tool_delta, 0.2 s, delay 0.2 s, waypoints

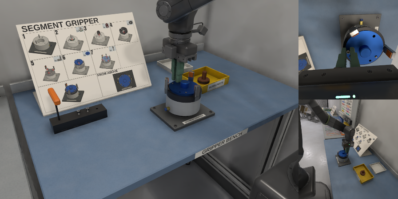R 94 342 721, 0 100 0, 59 0 -81, 9. Base. Camera 459, 1 51 86, 100 -1 0

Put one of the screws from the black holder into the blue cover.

R499500499499500622492 B500500500
